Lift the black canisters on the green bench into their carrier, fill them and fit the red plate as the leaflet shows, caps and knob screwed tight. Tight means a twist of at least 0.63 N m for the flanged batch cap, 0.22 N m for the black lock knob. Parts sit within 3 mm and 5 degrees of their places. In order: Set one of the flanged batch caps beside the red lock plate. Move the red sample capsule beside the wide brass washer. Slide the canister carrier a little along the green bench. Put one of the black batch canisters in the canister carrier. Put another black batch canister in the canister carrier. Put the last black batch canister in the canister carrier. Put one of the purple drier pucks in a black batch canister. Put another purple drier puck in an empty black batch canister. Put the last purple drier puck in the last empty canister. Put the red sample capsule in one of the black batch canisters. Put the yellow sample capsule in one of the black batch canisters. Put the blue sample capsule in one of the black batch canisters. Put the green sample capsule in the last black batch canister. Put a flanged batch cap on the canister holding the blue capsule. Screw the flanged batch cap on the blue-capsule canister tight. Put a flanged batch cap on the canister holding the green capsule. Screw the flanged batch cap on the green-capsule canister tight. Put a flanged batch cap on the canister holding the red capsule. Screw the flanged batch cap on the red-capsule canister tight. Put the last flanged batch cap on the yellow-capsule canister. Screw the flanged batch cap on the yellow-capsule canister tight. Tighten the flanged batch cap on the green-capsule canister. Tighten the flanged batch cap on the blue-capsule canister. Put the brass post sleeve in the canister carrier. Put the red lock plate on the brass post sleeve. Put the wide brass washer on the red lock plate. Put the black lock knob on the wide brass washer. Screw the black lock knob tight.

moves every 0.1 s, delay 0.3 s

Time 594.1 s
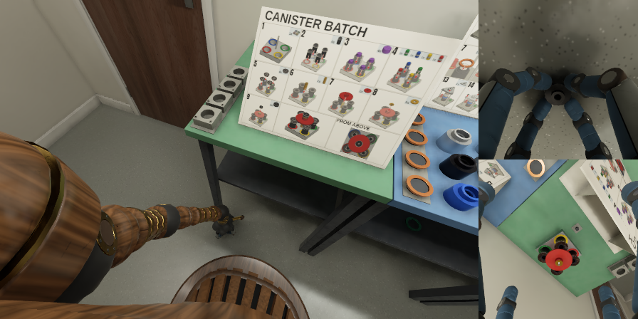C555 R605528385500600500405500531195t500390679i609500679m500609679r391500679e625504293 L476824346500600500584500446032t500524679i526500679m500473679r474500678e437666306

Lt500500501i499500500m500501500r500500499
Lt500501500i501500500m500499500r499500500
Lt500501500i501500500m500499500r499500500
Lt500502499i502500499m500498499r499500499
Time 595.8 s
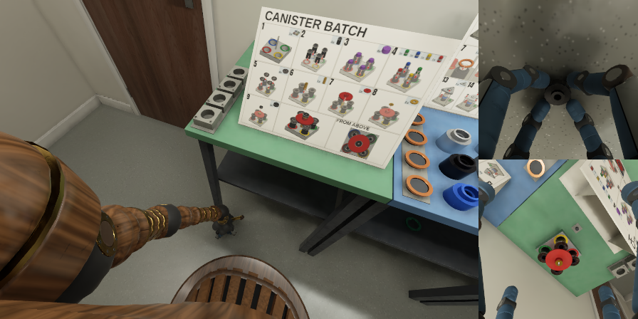C555 R605528385500600500405500531195t500390679i609500679m500609679r391500679e625504294 L476825346500600500584499446038t500528679i528500679m500471679r472500679e438666307

Lt500489495i484499492m500516493r517500492
hold
hold
L500495500
L500490500
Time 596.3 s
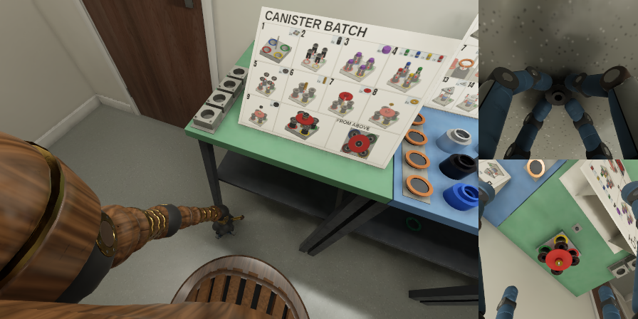C555 R605528385500600500405500531195t500390679i609500679m500609679r391500679e624504294 L476825346500600499584499446032t500526678i525501677m500474677r474500678e438666307

L499488500
L499487499
L499483497
L499480496
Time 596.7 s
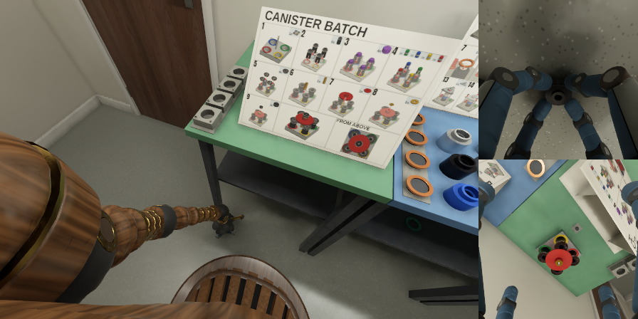C555 R605528385500600500405500531195t500390679i609500679m500609679r391500679e625504293 L476822346500600500584500446032t500525678i525501677m500474678r474500678e432666305

L498478497e476495500
L498480497e479494502
L498488497
hold
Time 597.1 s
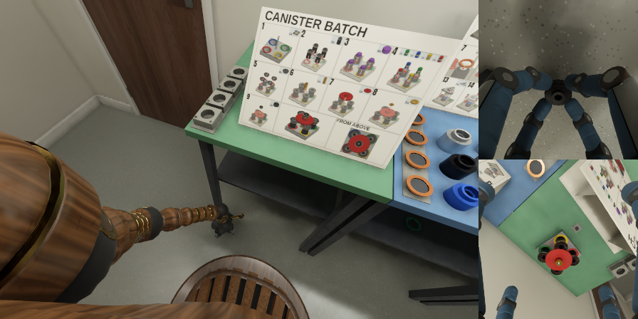C555 R605528385500600500405500531195t500390679i609500679m500609679r391500679e625504293 L476814345500600500584500446032t500525678i525501677m500474678r474500678e421665304

hold
L501499500
hold
hold
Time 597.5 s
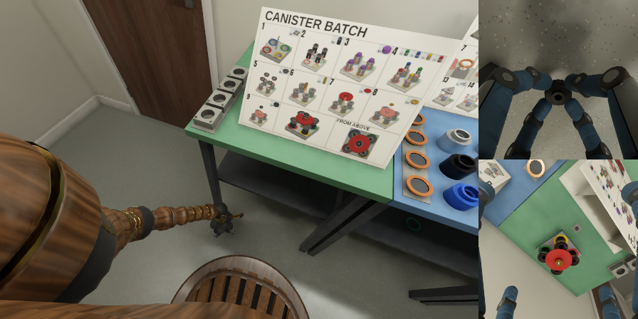C555 R605528385500600500405500531195t500390679i609500679m500609679r391500679e625504293 L475811344500600500584500446032t500525678i525501677m500474678r474500678e417664304

L497483496
L494467492
L490461490e461486500
L488460489e462484502
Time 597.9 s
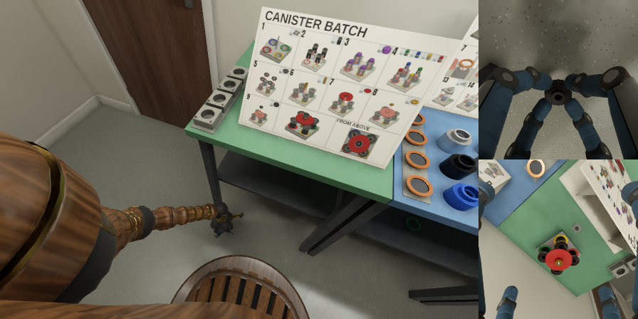C555 R605528385500600500405500531195t500390679i609500679m500609679r391500679e625504293 L475808343500600500584500446032t500525678i525501677m500474678r474500678e414663303

L484459490e462482501
L480458492e463480500
L475457493e462476500
L472456493e461474500
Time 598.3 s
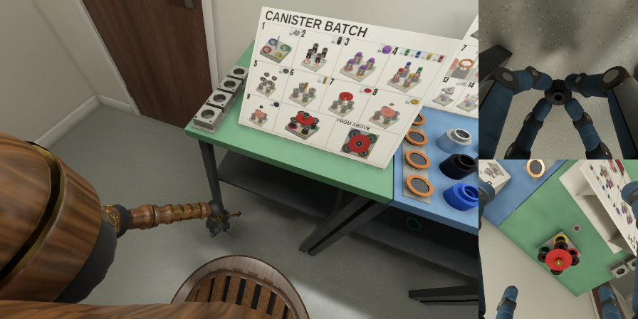C555 R605528385500600500405500531195t500390679i609500679m500609679r391500679e625504293 L470790339501600501584500446032t500525678i526501677m500474678r474500678e395655302

L471456494m499515492r515499492e462472499
L471456494e464471497
L471456494e466469496
L470455495e467468495
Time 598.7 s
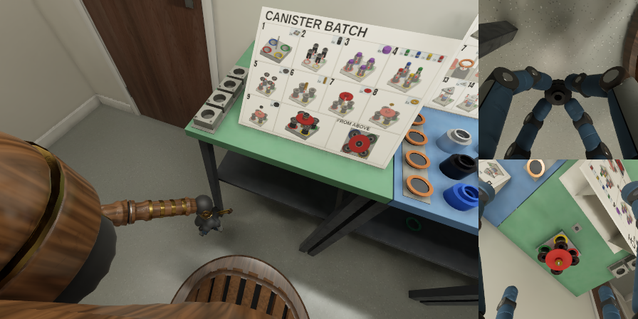C555 R605528385500600500405500531195t500390679i609500679m500609679r391500679e625504294 L459770337501600501584500446032t500525678i526501677m500474678r474500678e377644301

L470455496e469467495
L471455496e470465495
L471455499e472464495
L470455502e474462495
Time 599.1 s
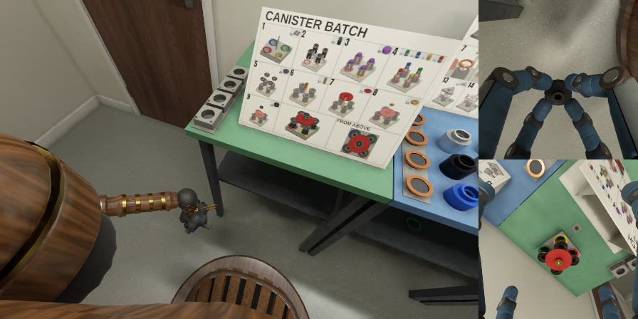C555 R605528385500600500405500531195t500390679i609500679m500609679r391500679e625504294 L446751335501600501584500446032t500525678i526501677m500474678r474500678e362629298

L471455504e476461495
L471455506e479460496
L471455509e481458496
L472456511e483458497
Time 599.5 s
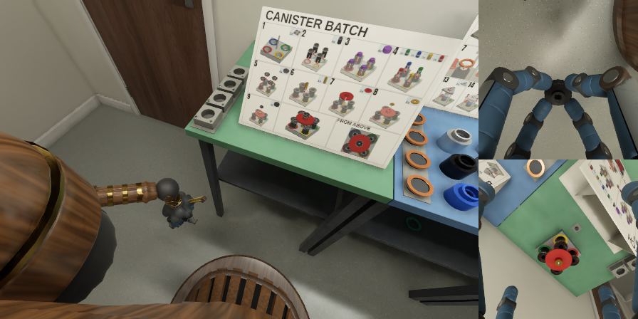C555 R605527385500600500405500531195t500390679i609500679m500609679r391500679e625504294 L433731335501600500584500446032t500525678i526501677m500474678r474500678e350612294

L472456512e485458496
L472456514e487457496
L472456515e489456496
L473457514e491458495
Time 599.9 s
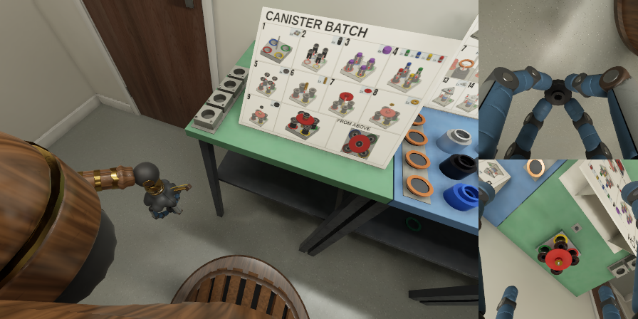C555 R605528385500600500405500531195t500390679i609500679m500609679r391500679e625504294 L421711340501600500584500446032t500525678i526501677m500474678r474500678e341593291

L477462512e493464494
L481470509e496472495
L489483505e498484498
L497494502
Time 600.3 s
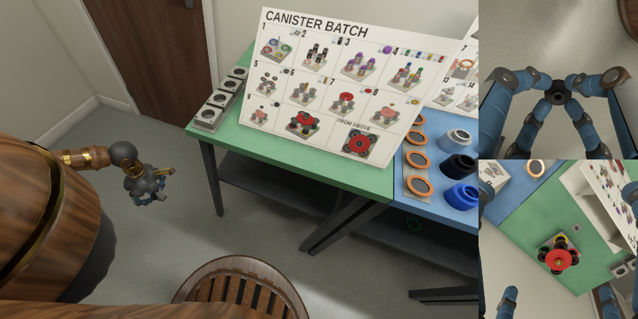C555 R605528385500600500405500531195t500390679i609500679m500609679r391500679e625504294 L409693346501600500584500446032t500525678i526501677m500474678r474500678e337575287

hold
hold
hold
hold
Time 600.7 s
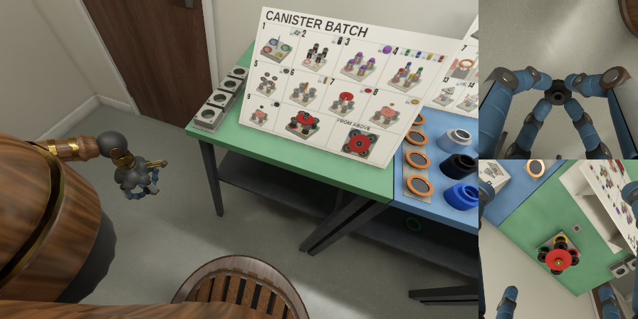C555 R605528385500600500405500531195t500390679i609500679m500609679r391500679e625504294 L406689347501600500584499446032t500525678i526501677m500474678r474500678e336571287

hold
L501499498
Lm501515492r515499493
hold
L500499499
hold
R501499498 L500498499
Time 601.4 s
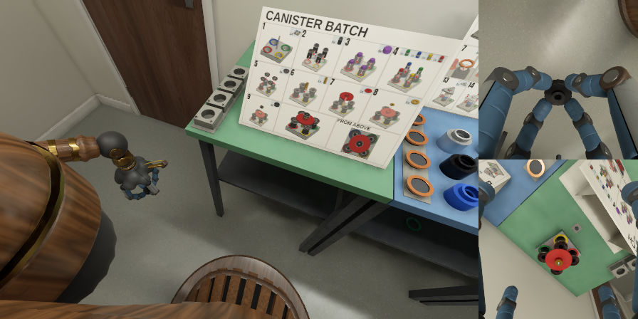C555 R605528385500600500405500531195t500390679i609500679m500609679r391500679e625504294 L407689347500600500584499446032t500525678i526501677m500474677r474500678e336571286

R501496498e499499503 L500496499e501498503
R501493498e499495503 L500493499e501494503
R500490498e499492503 L500490499e501491503
R500487498e499489503 L501487500e501489503
R501484499e498485503 L501483500e501486503
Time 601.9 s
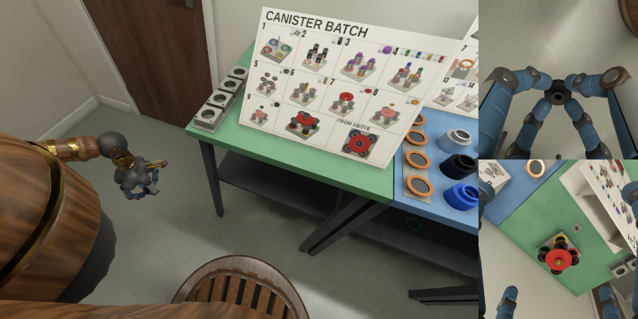C555 R606527385500600500405500531195t500390679i609500679m500609679r391500679e625503294 L406689347500600500584499446032t500525678i526501677m501474677r474500678e336570286

R501482499e498483502 L500480499e501483502
R501479498e497481503 L500478499e500480502
R501475498e496480503 L500475499e500479502
R500474498e495479504 L501474499e500478502
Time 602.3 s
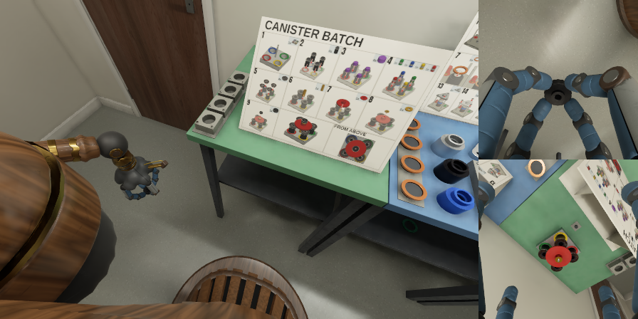C555 R606528385500600500405500531195t500390679i609500679m500609679r391500679e625503294 L407689347500600500584500446032t500525678i526501677m501474677r474500678e336570286

R500478498e497481503 L501478499e501480502
R501481498e499483503 L500481499e501482503
R501480498e498482503 L500479499e501481502
R501480498e498482503 L501479499e501482502
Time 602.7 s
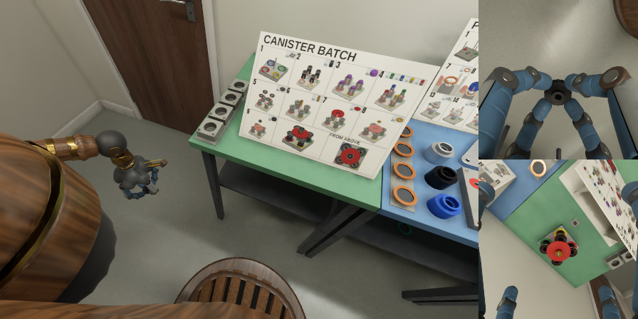C555 R605526385500600500405500531195t500390679i609500679m500609679r391500679e624502294 L407687347500600500584500446032t500525678i526501677m501474677r474500678e336569286

R500480498e498482503 L501480499e501483502
R500480498e498481503 L500479499e501482502
R501480498e498481502 L500480499e501481503
R501481498e499482502 L500481499t500491496i485498493m499516492r514500493e501482503
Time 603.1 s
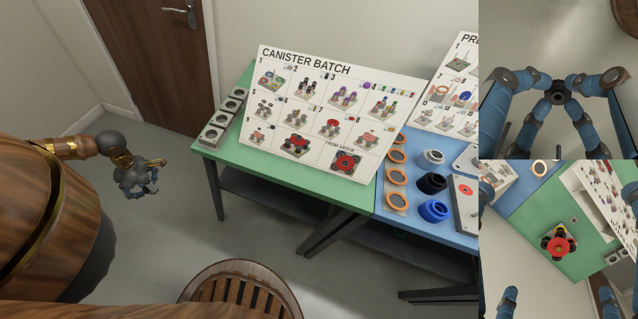C555 R606526385500600500405500531195t500390679i609500679m500609679r391500679e624502294 L407687347500600500584499446032t500525678i526501677m501474677r474500678e336569286

R501480498e498482503 L500479499e501481503
R501480498e498482503 L501479499e501481502
R501480498e498482503 L501480499e501483503
R501481498e498482503 L500480499e501483503
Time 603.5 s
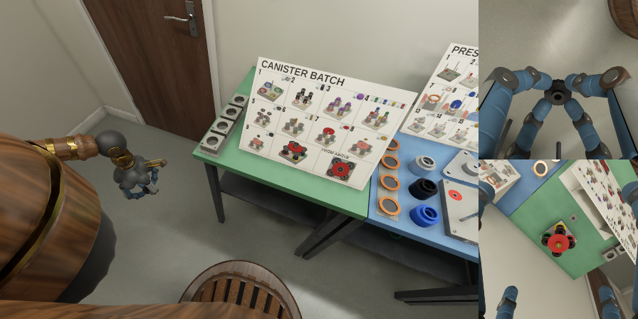C555 R605526385500600500405500531195t500390679i609500679m500609679r391500679e624502294 L406688347500600500584500446032t500525678i526501678m500474677r474500678e336568286

R501481498e498482503 L500480499e501482503
R501480498e498482503 L501480499e501482503
R501480498e498482503 L501480499e501482503
R501480498e498482503 L500480499e501482503
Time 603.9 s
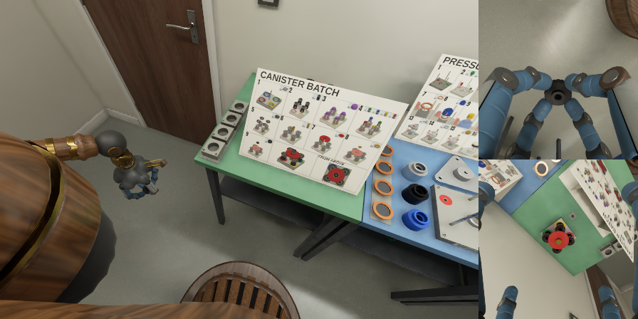C555 R606526385500600500405500531195t500390679i609500679m500609679r391500679e624502294 L406687347500600500584500446032t500525678i526501678m500474677r474500678e336568286

R501480498e498482503 L500480499e501482502
R500481498e498482503 L500480499e501482503
R500481498e498482503 L501480499e501482503
R501480498e498482503 L501480499e501482503
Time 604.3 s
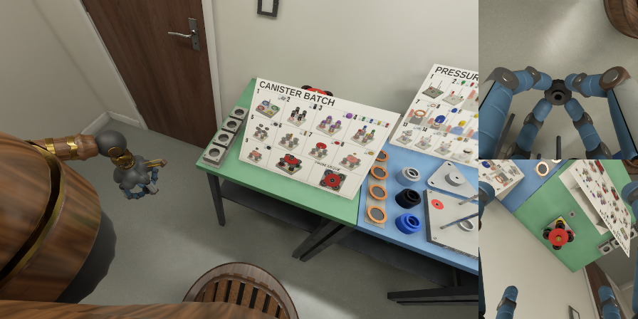C555 R606526385500600500405500531195t500390679i609500679m500609679r391500679e624502294 L406687347500600500584500446032t500525678i526501678m500474677r474500678e336569286

R501480498e498482503 L501480499e501482503
R501480498e498482503 L500479499m501515492e501481502
R501480498e498482503 L500479499e501481502
R501481498e498482503 L500480498e501482503
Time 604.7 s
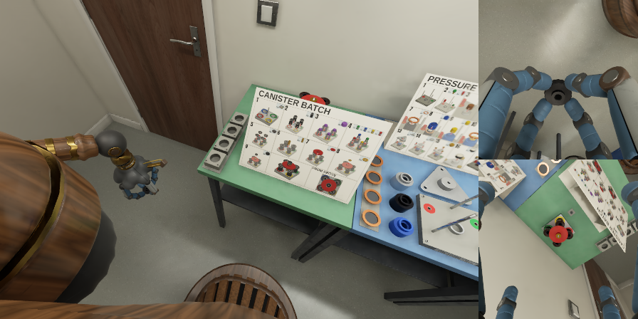C555 R605526385500600500405500531195t500390679i609500679m500609679r391500679e624502294 L407688347500600500584500446032t500525678i526501678m500474677r474500678e336569286

R501480498e498482503 L501480498e501482503
R501479498e498481503 L501478499e501481503
R501479498e498481503 L500478499e501481503
R501480498e498481503 L500479499e501481503
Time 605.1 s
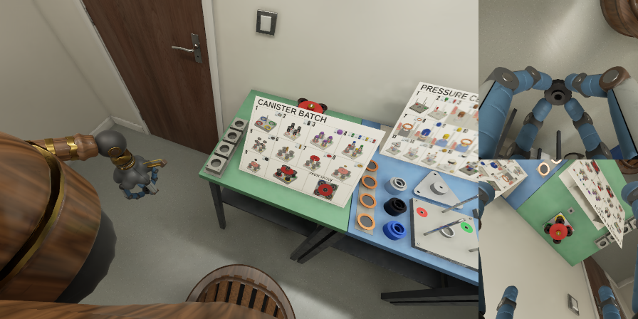C555 R606526385500600500405500531195t500390679i609500679m500609679r391500679e624502294 L406688347500600500584500446032t500525678i526501678m500474677r474500678e336569286

R501479498e498481503 L501479499e501481503
R501478498e498480503 L501478499e501480503
R501478498e498480503 L500477499e501479503
R501478497e498480503 L500478499e501479503
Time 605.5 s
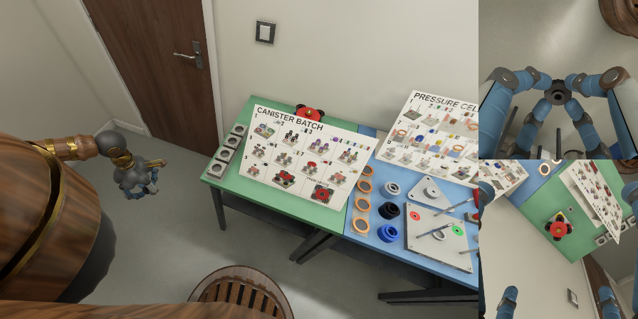C555 R606526385500600500405500531195t500390679i609500679m500609679r391500679e625502294 L406688347500600500584499446032t500525678i526501678m500474677r474500678e336569286

R501478497e497480503 L501478498e501480503
R500479498e497481503 L501478498e501481503
R500480498e498482504 L500479499e501482503
R501482498e499482503 L500482499e501483504
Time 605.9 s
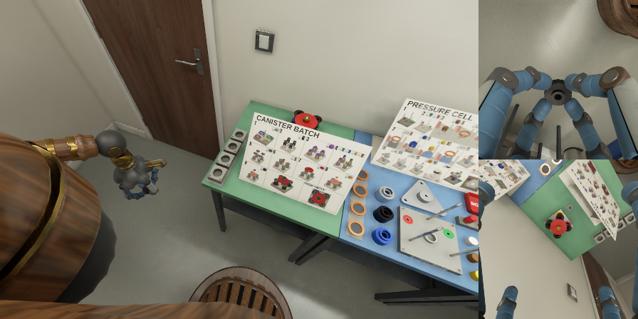C555 R606526385500600500405500531195t500390679i609500679m500609679r391500679e625502293 L406688347500600500584499446032t500525678i526501678m500474677r474500678e336569286

R502485498e501483502 L501485499e501485504
R501488498e500487502 L501487499e501488504
R501491498e498492503 L501490499e501492503
R501495497e498497503 L500494499e501496503
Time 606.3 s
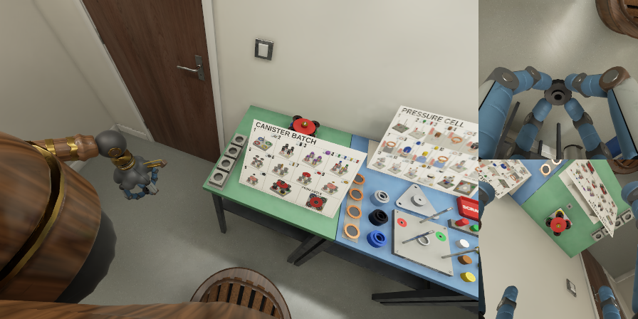C555 R605527385500600500405500531195t500390679i609500679m500609679r391500679e625503293 L406689347500600500584499446032t500525678i526501678m500474677r474500678e336570286

R501497498 L500496499
hold
hold
R501499497
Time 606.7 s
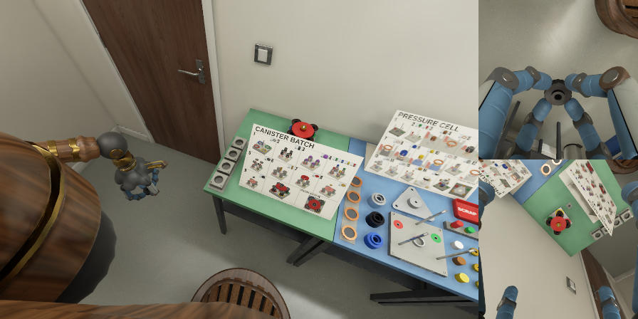C555 R605528385500600500405500531195t500390679i609500679m500609679r391500679e625504293 L406690347500600500584499446032t500525678i526501678m500474677r474500678e336571286

B503500500
B512499500
B523497500
Lt501491495m500515493r514498493 B532496500
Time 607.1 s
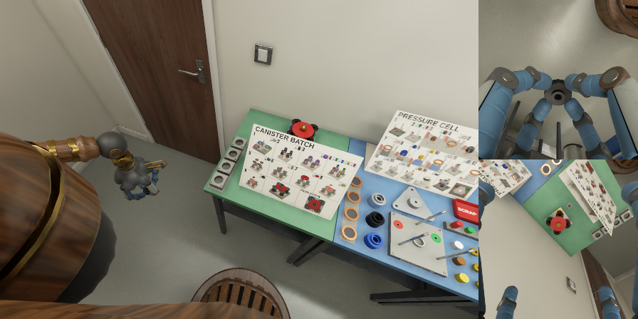C555 R605528385500600500405500531195t500390679i609500679m500609679r391500679e626504293 L406689347501600500584499446032t500525678i526501678m500474677r474500678e336571286

B534495500
B531496499
B523497499
B512498500
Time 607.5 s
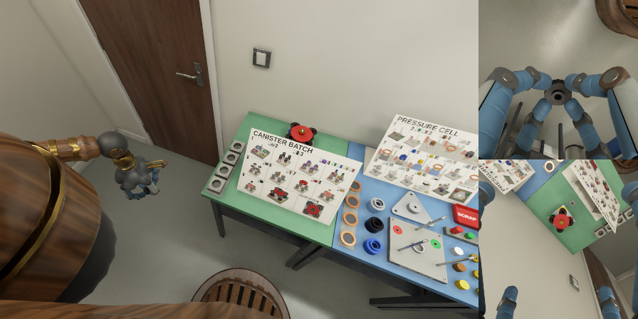C555 R606528386500600500405500531195t500390679i609500679m500609679r391500679e627504297 L407689348501600500584500446032t500525678i526501678m500474677r474500678e338571289

hold
hold
hold
hold
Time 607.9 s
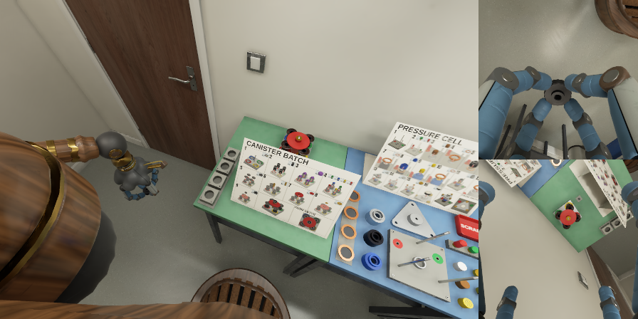C556 R605528383500600499405500531195t500390679i609500679m500609679r391500679e625503290 L406689345500600499584499446032t500525677i526501678m500473678r474499678e335570282

hold
hold
L501499498
hold
